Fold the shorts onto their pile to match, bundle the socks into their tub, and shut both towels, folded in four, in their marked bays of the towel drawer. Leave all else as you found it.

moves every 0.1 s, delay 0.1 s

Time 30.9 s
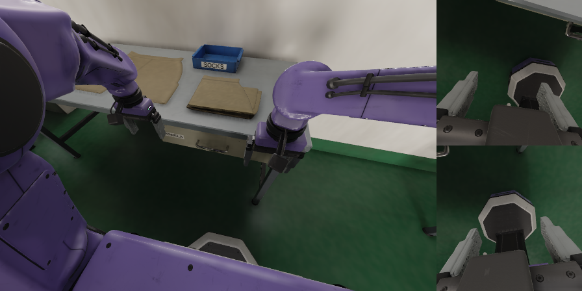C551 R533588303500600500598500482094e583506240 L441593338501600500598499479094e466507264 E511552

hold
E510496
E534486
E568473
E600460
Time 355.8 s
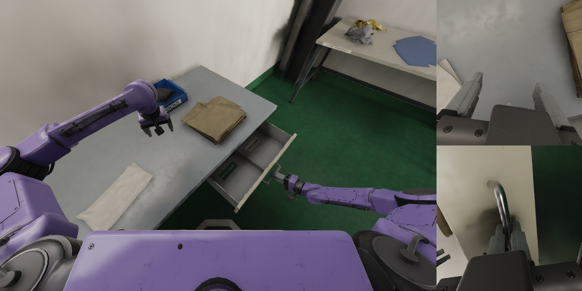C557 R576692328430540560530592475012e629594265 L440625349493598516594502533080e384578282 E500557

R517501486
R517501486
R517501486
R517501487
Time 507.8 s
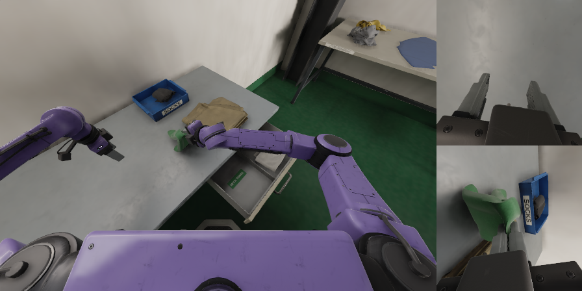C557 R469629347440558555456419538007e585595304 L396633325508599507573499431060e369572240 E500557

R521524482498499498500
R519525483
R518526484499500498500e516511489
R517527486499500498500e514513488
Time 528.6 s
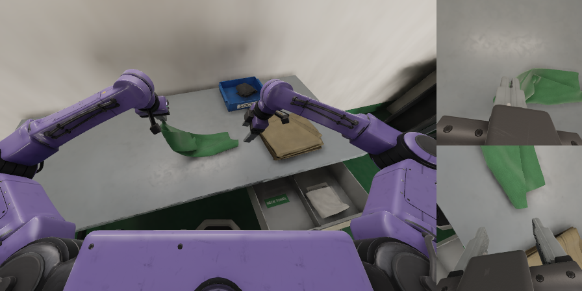C557 R531625344476597509499490600070e611576295 L447608353497591542599497513003e381574277 E500557

B500500568
B500500560
B500500552
B500500544
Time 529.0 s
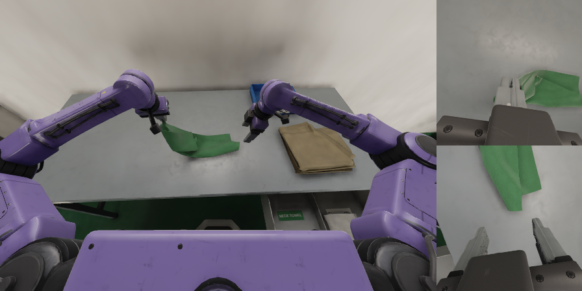C557 R531625344476597509499490600070e612576294 L447608353497591542599497513003e382574279 E500557

R501500500 L501499501 B500500534
B500500523
R502500500 L502500501 B500500512
R503500499
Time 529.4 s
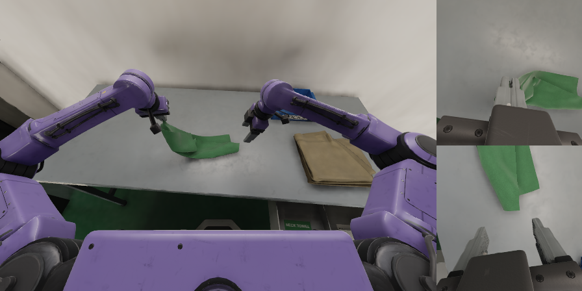C557 R531625344476597509499490600070e614576292 L447608353497591542599497513003e383574281 E500557

L502500500
hold
hold
hold
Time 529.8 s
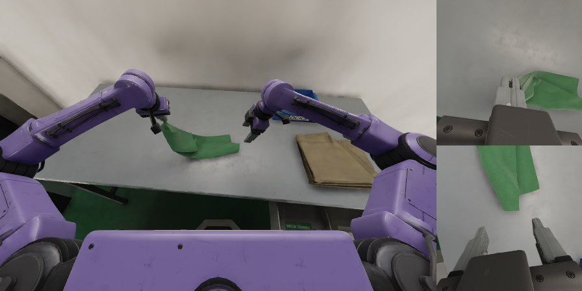C557 R531625344476597509499490600070e614576292 L447608353497591542599498513003e383574281 E500557

hold
hold
hold
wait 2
L505483501502501500500
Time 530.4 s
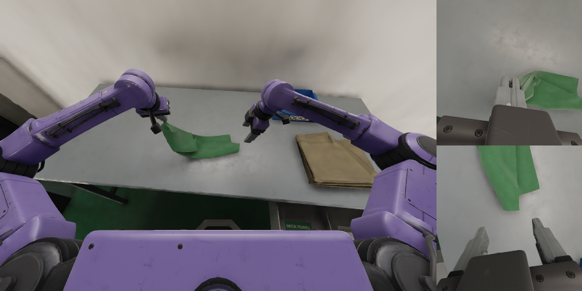C557 R531625344476597509499490600070e614576292 L447608353497591542599497513003e383574281 E500557

L510465502503502500500
L514451503505502500500
L515448502505502500500e510482511
L514449502505502499500e510483510
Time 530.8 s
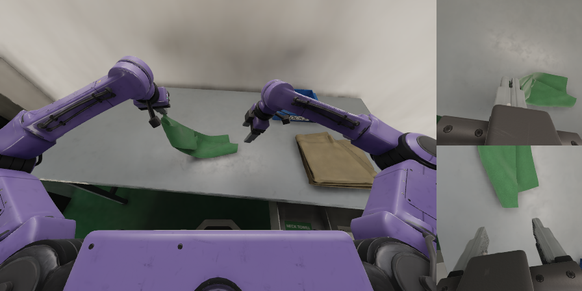C557 R531625344476597509499490600070e614576292 L451595354498589546599497510003e385568284 E500557

L514451502505503499500e509485509
L513452503505503499500
L513454503505503500500
L513455504506502500500
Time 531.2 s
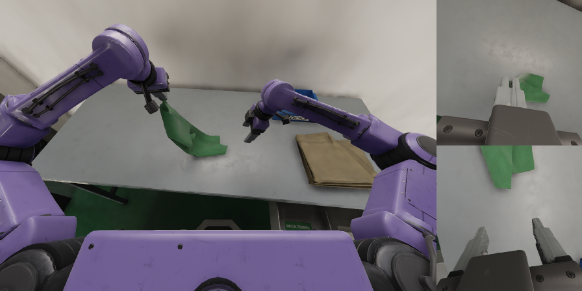C557 R531625344476597509499490600070e614576292 L455580355500586551600496507003e389563287 E500557

L513458503506502500500e511483507
L513460504506503499500e511486507
L511463504505503499500e512486507
L511465504504503500500e511486506
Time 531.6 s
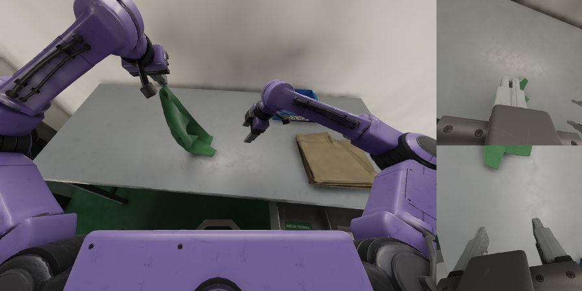C557 R531625344476597509499490600070e614576292 L459566356502583556600495503003e392557289 E500557

L510466503503502501500e512485506
L511467501503502501500
L511469501
L510470501503501501500
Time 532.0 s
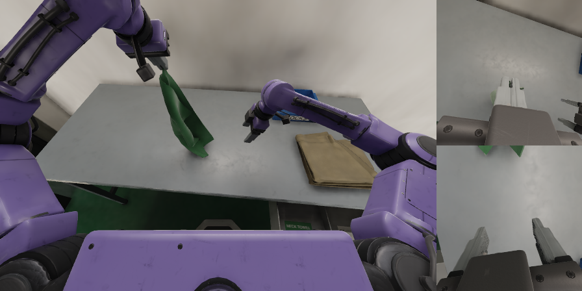C557 R531625344476597509499490600070e614576292 L463555357503581559600496501003e397552291 E500557

L510471502502502501500
L510472503503502501500e514487505
L511473503502502501500e515489506
L510475503503502501500
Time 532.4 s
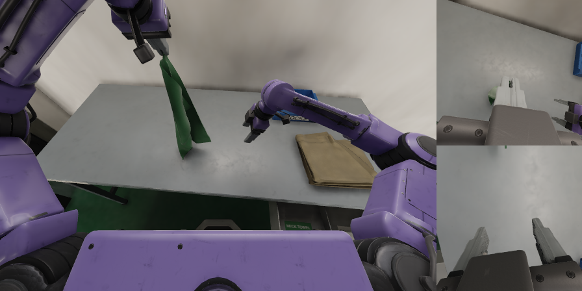C557 R531625344476597509499490600070e614576292 L466546358503580560600497499003e401547293 E500557

L509476503
L508477503503502501500
L507478503
L507480503503502501500
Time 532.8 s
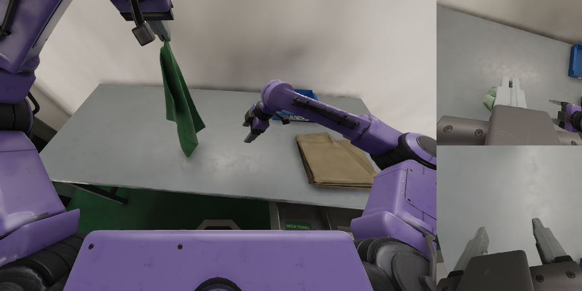C557 R531625344476597509499490600070e614576292 L469538359503578562600498497003e406543294 E500557

L506483503
L505489502502501501500
hold
L501498500
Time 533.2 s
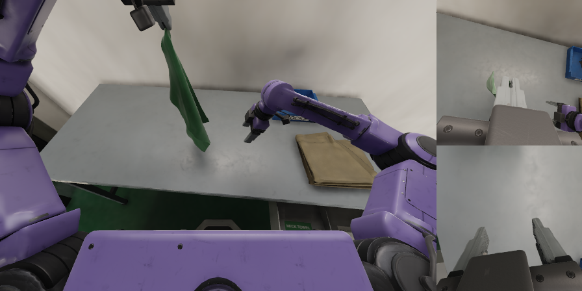C557 R531625344476597509499490600070e614576292 L471534360503577564600499496003e408540294 E500557

hold
hold
L500500500500501500500
hold
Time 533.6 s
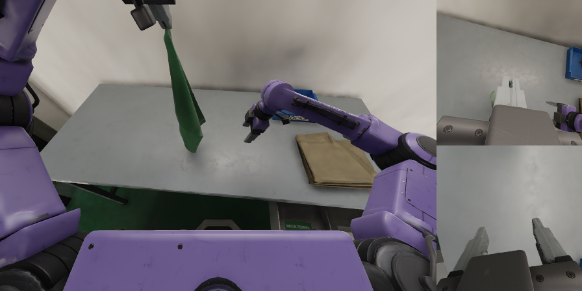C557 R531625344476597509499490600070e614576292 L471534360503577564600500496003e408540294 E500557

hold
hold
hold
hold
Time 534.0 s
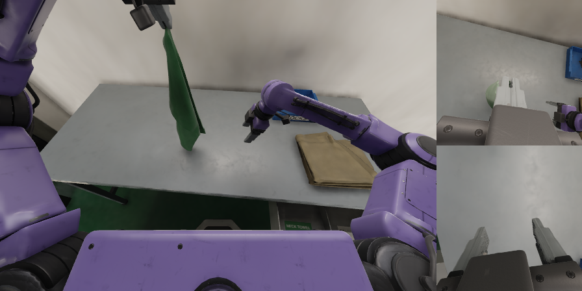C557 R531625344476597509499490600070e614576292 L471534360504577564600500495003e408540294 E500557

hold
hold
hold
hold
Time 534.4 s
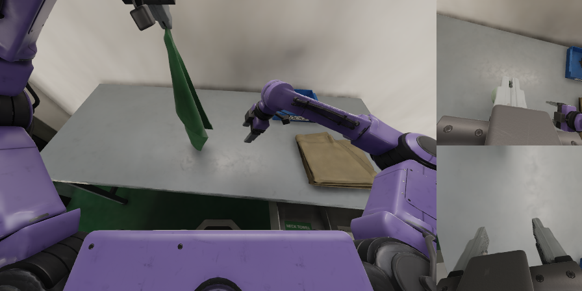C557 R531625344476597509499490600070e614576292 L471534360504577564600500495003e408540294 E500557

hold
hold
hold
hold
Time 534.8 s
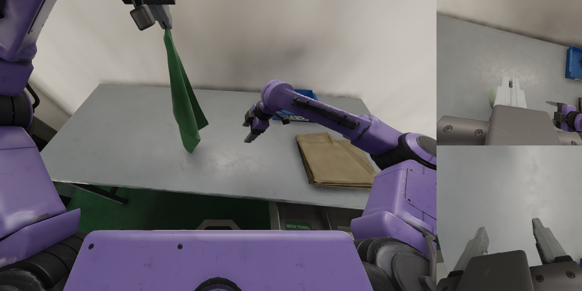C557 R531625344476597509499490600070e614576292 L471534360504577564600500495003e408540294 E500557

hold
hold
hold
hold
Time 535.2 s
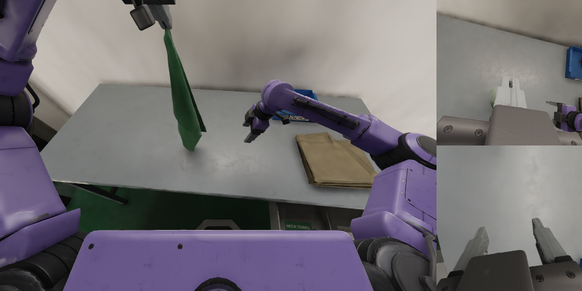C557 R531625344476597509499490600070e614576292 L471534360504577564600500495003e408540294 E500557

hold
hold
hold
hold
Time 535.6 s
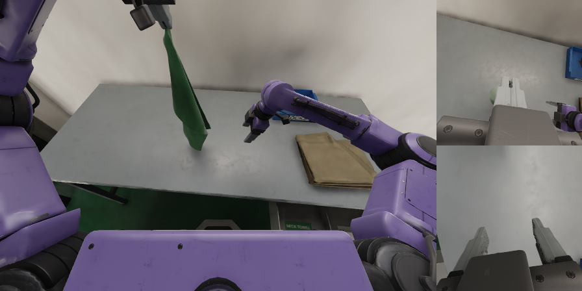C557 R531625344476597509499490600070e614576292 L471534360504577564600500495003e408540294 E500557

hold
hold
hold
hold
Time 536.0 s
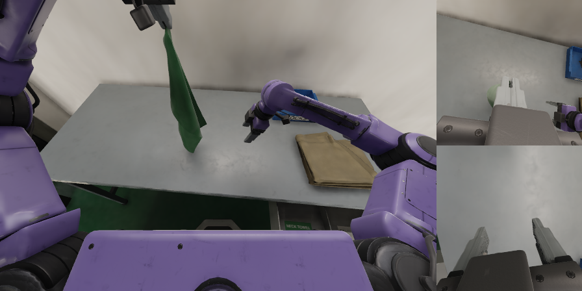C557 R531625344476597509499490600070e614576292 L471534360503577564600500495003e408540294 E500557

hold
hold
hold
hold
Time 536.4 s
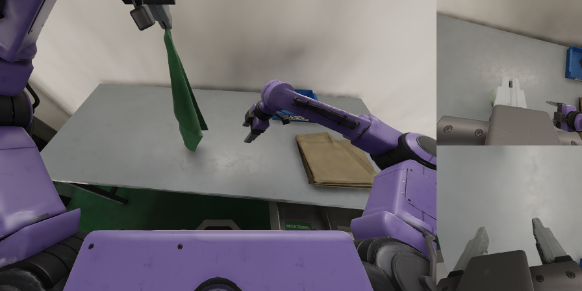C557 R531625344476597509499490600070e614576292 L471534360504577564600500495003e408540294 E500557

hold
hold
hold
hold
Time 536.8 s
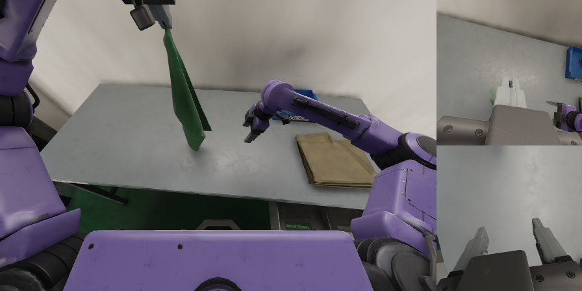C557 R531625344476597509499490600070e614576292 L471534360504577564600500495003e408540294 E500557

hold
hold
hold
hold
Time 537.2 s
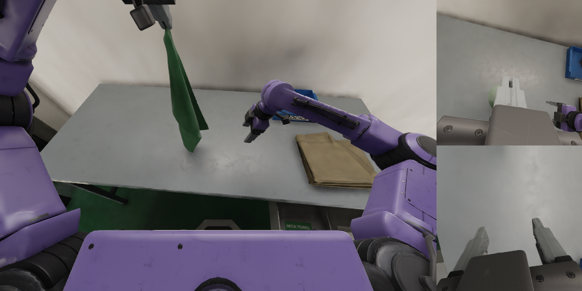C557 R531625344476597509499490600070e614576292 L471534360504577564600500495003e408540294 E500557

hold
hold
hold
hold
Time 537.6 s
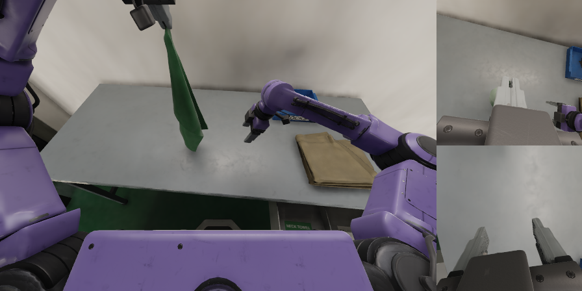C557 R531625344476597509499490600070e614576292 L471534360504577564600500495003e408540294 E500557

hold
hold
hold
hold
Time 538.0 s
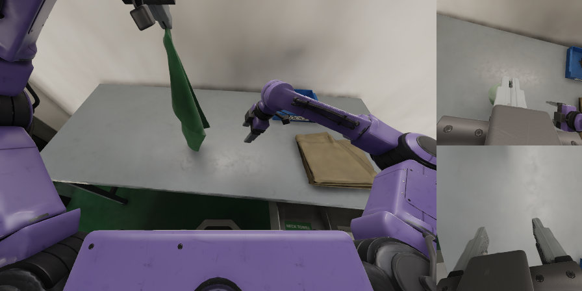C557 R531625344476597509499490600070e614576292 L471534360504577564600500495003e408540294 E500557

hold
hold
hold
hold
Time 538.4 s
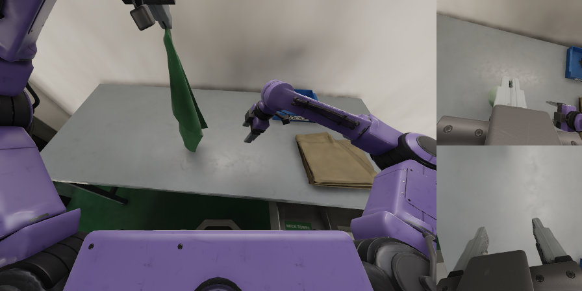C557 R531625344476597509499490600070e614576292 L471534360504577564600500495003e408540294 E500557

hold
hold
hold
hold
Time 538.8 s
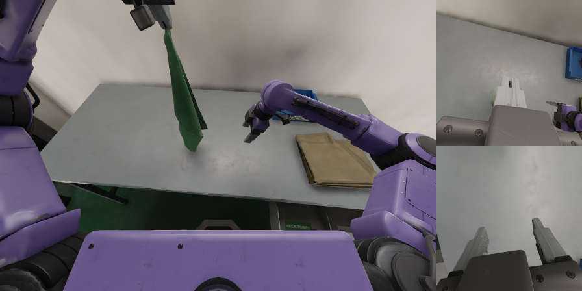C557 R531625344476597509499490600070e614576292 L471534360504577564600500495003e408540294 E500557

hold
hold
hold
hold
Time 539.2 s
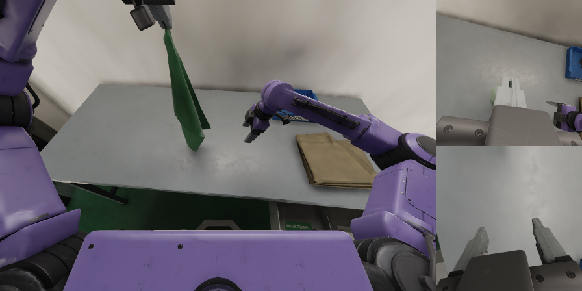C557 R531625344476597509499490600070e614576292 L471534360504577564600500495003e408540294 E500557

hold
hold
hold
hold
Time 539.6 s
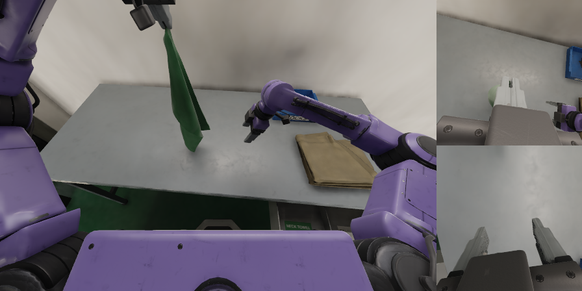C557 R531625344476597509499490600070e614576292 L471534360504577564600500495003e408540294 E500557

hold
hold
hold
hold
